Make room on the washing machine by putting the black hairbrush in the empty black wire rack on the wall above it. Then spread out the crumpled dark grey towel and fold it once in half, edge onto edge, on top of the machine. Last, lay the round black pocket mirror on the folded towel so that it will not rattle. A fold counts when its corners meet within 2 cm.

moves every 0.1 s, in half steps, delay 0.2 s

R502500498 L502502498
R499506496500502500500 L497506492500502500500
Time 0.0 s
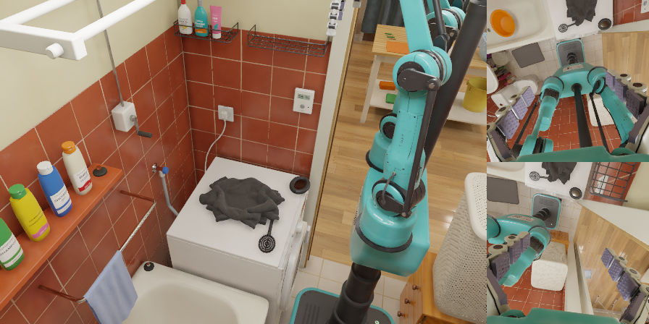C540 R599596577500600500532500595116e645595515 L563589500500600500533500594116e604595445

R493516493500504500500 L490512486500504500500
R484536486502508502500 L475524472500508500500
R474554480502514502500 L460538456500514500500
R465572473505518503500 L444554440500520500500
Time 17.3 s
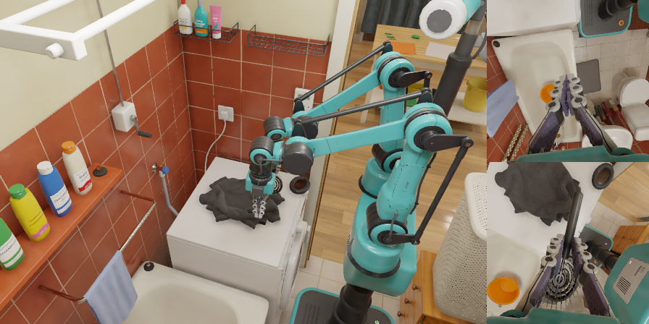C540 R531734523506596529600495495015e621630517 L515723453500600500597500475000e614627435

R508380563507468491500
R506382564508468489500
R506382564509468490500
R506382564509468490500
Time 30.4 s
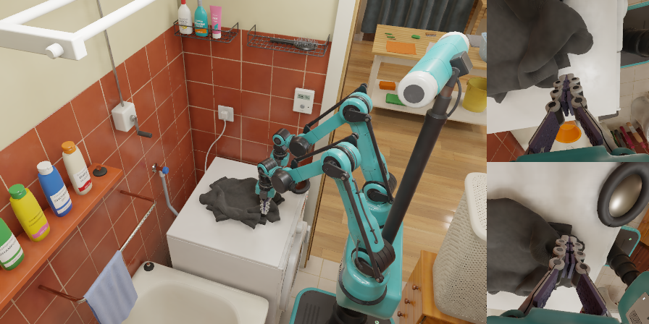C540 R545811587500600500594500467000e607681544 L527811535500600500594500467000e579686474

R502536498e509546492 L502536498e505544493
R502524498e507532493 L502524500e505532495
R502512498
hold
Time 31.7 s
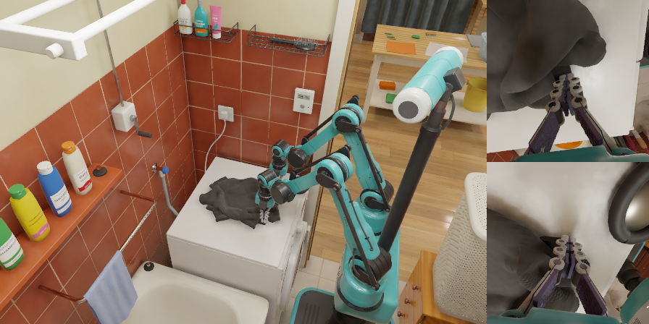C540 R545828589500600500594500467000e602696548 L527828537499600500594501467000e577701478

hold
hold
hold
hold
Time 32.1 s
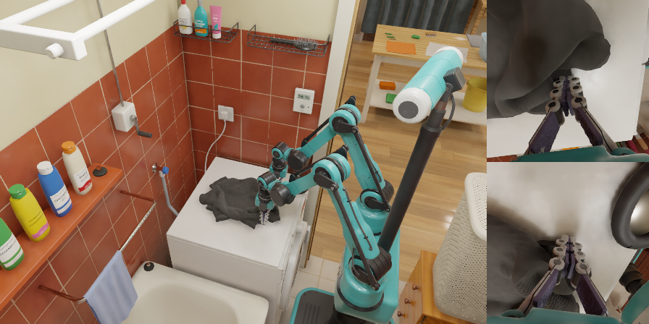C540 R545831589500600500594500467000e601697549 L527831537499600500594501467000e576702479

R500500498
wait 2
R500502498
hold
R500502500 L502504498
R502502500
R503502504 L501502492
R505504507 L499502484
R507502515 L497504470
R509502521 L495504456
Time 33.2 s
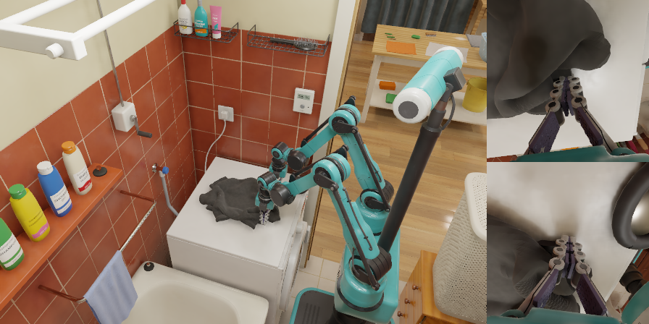C540 R545831590500600500594500467000e600697549 L527831537499600500594501467000e575702479

R511502529 L493502446
R513502532 L494502440
R514502534 L494504436
R514502534 L493504434
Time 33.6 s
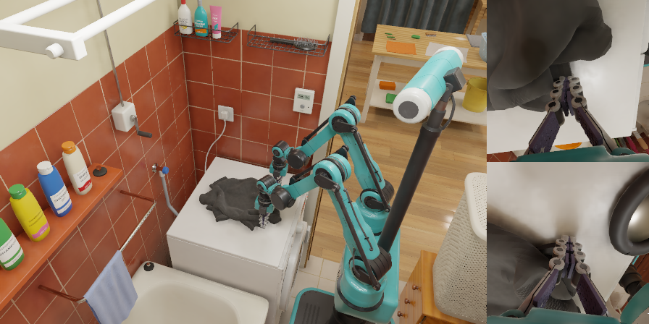C540 R546831593500600500594500467000e601698551 L526831531499600500594501467000e575701476

R514504534 L493504434
R514504534 L493504434
R513502532 L494504438
R513502530 L493504442
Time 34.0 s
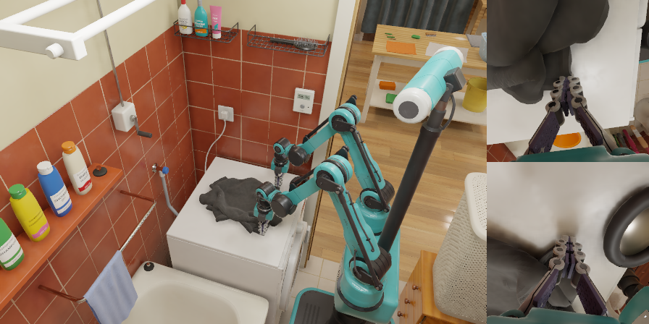C540 R548831599500600500594500467000e602699553 L525831520499600500594501467000e575698472

R510502525 L494504452
R507502519 L496504464
L498504478
R503504504
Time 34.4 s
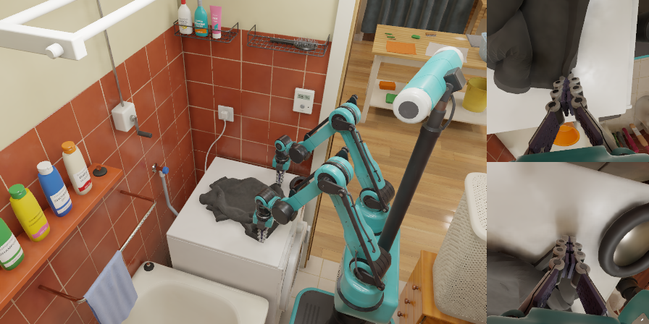C540 R550831604500600500594500467000e602699556 L524831510499600501594501467000e574696467

hold
hold
R502502500
hold
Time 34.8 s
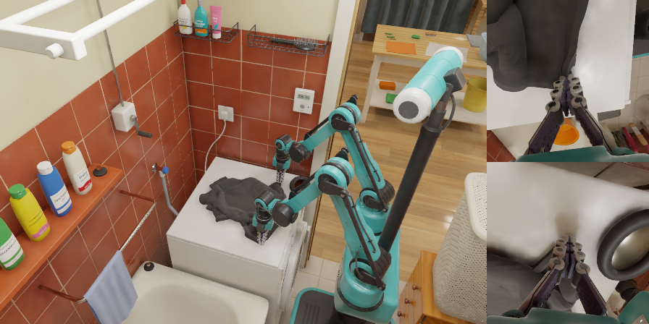C540 R551831606500600500594500467000e602700556 L524831508499600500594501467000e574696466

R502500500 L502500498
R502496498 L502496498
R502492498500502500510 L502492500500498500510
R499486496500502500507 L502486500500498500507
R499484496500500500517 L502484502500500500517
R499484494 L504486501
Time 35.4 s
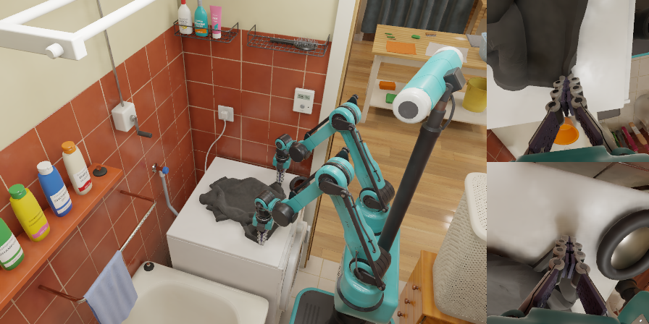C540 R551830606500600500594500467000e603699556 L524830508500600500594500467001e575695466

R501490492500500500525 L505492503500500500523
R501500492 L505500505
R501508492500500500504 L505508505500500500514
R499514494 L503514504
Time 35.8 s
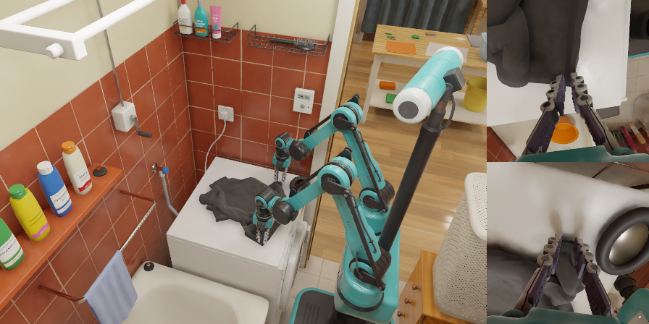C540 R551828605500600500594500467029e604698554 L524828508500600500594500467029e577694465

R499516494 L502516502
R499514496 L502514500
R502510498 L502510500
hold
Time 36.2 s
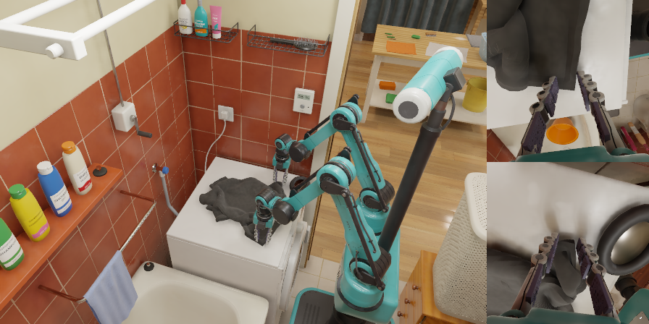C540 R550830604500600500594500467033e603699555 L524830509500600500594500467034e575696466

hold
hold
hold
hold
hold
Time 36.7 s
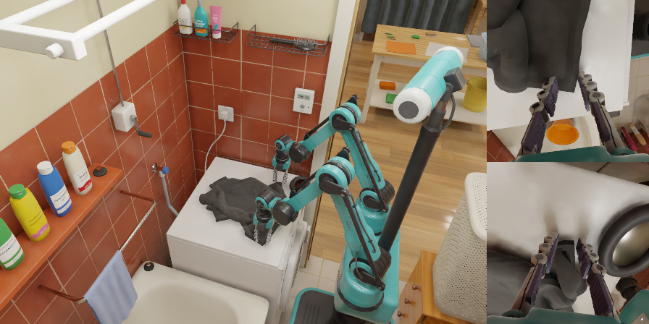C540 R550831604500600500594500467033e603699556 L524830509499600500594501467034e575696467

hold
R502504498502500500490 L502504498500500500490
R502504498502500500490 L502504498500500500490
R502504498500500500490 L502504498500500500490
R502504500500500498490 L502504500500500500490
R502504500500500498490 L502504500500500500490
R502504500500500498490 L502504500500500500490
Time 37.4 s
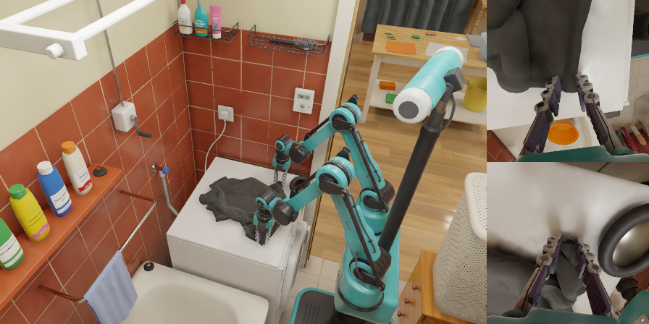C540 R550831604500600500594501467024e603699555 L524830509499600500594501467022e575696467

R502504500500500500490 L502504498500500498493
R502504500500500500493 L502504498500500498494
R502504500500500500493
L502502500500500500500
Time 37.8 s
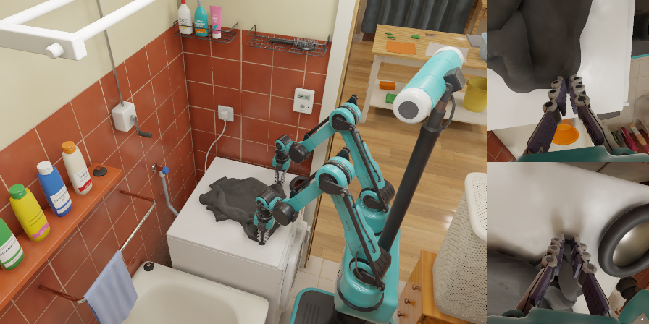C540 R550831604500600500594500467010e602699556 L524831509499600500594501467005e575696467

hold
L502504500
R502504498500500500490
hold
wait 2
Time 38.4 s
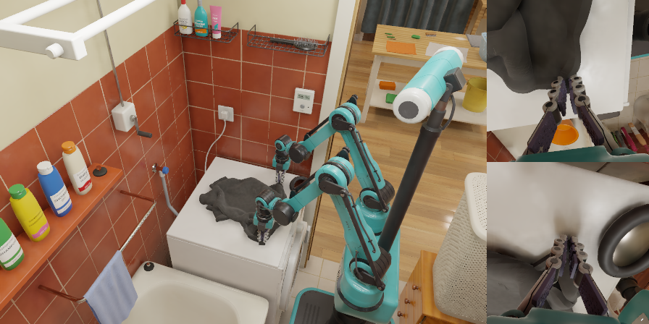C540 R550831604500600500594500467004e602699556 L525831509500600500594500467005e575696467

L500504498
hold
hold
hold
hold
hold
hold
hold
R502506500
hold
R502504500
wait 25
R502496498 L502496500
R502484498502500500500 L502486498
R502462498 L502466498
R503440495 L503446493
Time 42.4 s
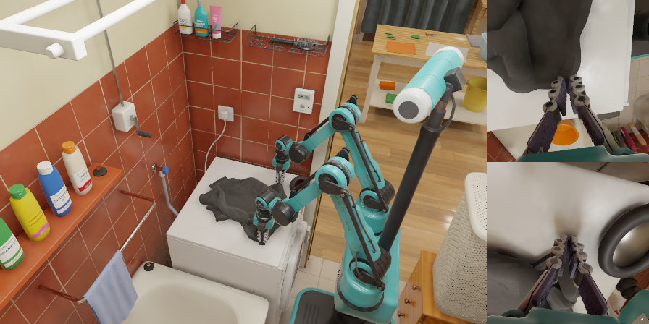C540 R550831604500600500594500467004e603699555 L524830509500600500594500467005e575696466

R507414493 L504420489
R510398488 L505402483
R514384486 L508388476
R515378481 L512380472
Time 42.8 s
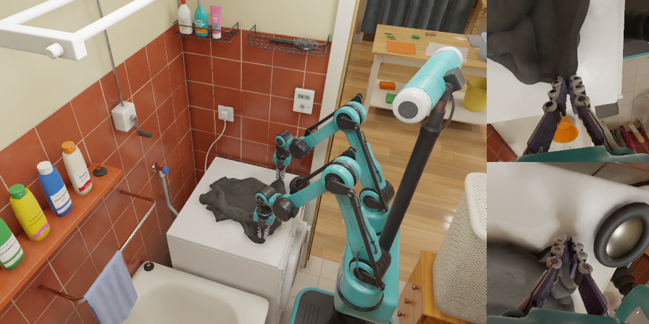C540 R551822604500600500594500467004e607695551 L525822509500600500594500467005e580692462

R517374479 L513374467
R519372479 L513372466
R521370478 L513370466
R521370478 L513370466
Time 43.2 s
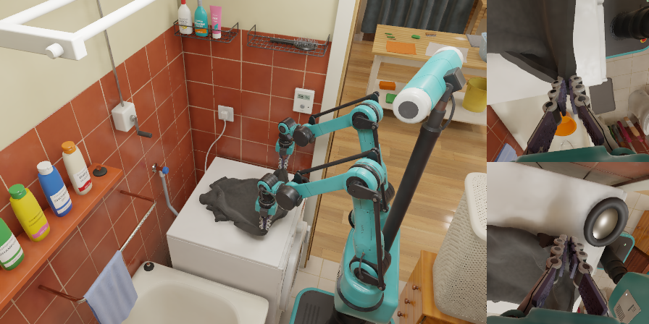C540 R553802601500600501594500467004e619687540 L526802505500600500594500467005e594685450

R521370478 L513370466
R521370478 L511372466
R521370478 L513372466
R521370478 L513370466
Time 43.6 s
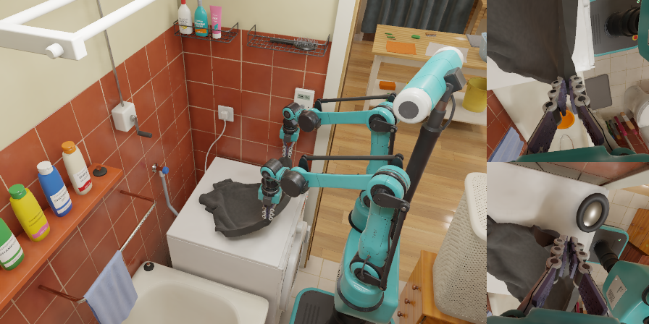C540 R556779598500600501594500467004e630683530 L528780499500600500594500467005e607682439

R521370478 L513370466
R521370478 L513370466
R521370478 L513370466
R521370478 L513370466
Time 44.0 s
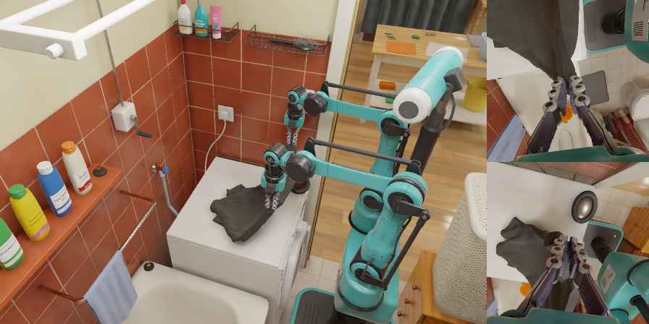C540 R559754594500600501594500467004e639682521 L530755493500600500594500467005e618682431

R523372478 L515372465
R527374477 L517374465
R536382474 L526382463
R550388470 L538388459
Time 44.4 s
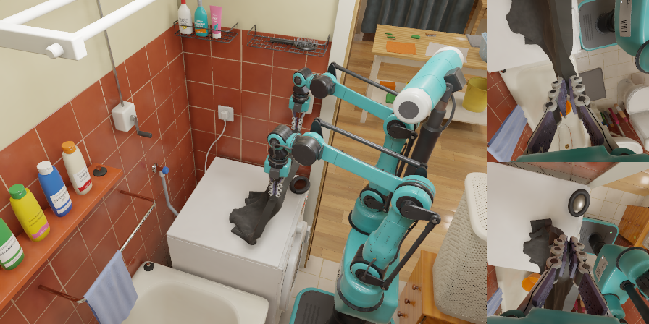C540 R562734591500600501594500467004e642682519 L531735488500600500594500467005e621682430

R569400464 L554400457
R583408460 L565408453
R585422460 L568422456
R577434463 L564434459
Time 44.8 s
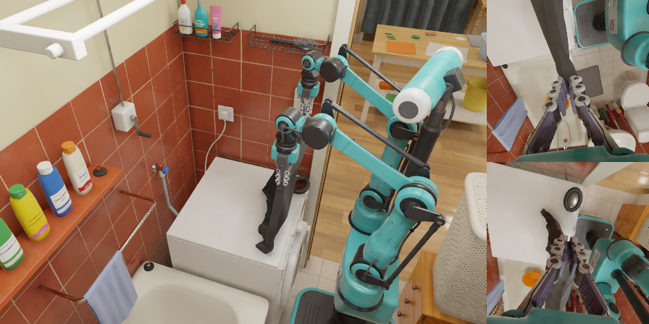C540 R570715586500600501594500467004e644682517 L537716482500600500594500467005e623683429

R560452472500500498500 L550452470
R541468481 L533468478
R525482490 L518484489
hold
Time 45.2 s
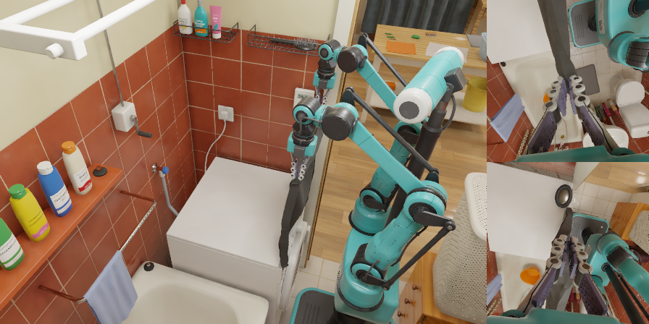C540 R583703580499600501594501467004e649682512 L548703475499600500594501467005e628684426

hold
hold
hold
hold
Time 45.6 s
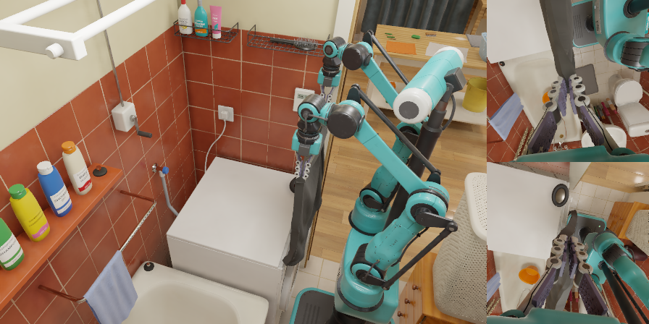C540 R586700579500600501594500467004e650683511 L550701473499600500594501467005e629684425

hold
hold
hold
hold
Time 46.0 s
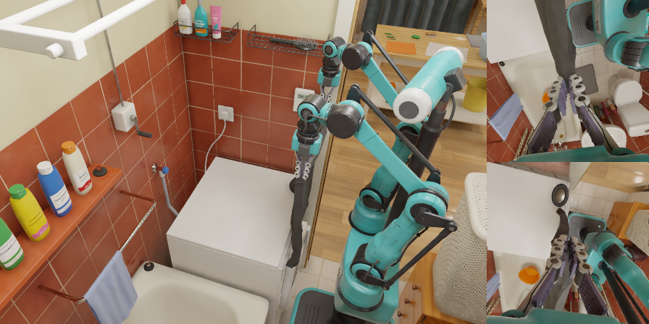C540 R586700579500600501594500467004e649683511 L550701474500600500594500467005e629684425

hold
hold
hold
hold
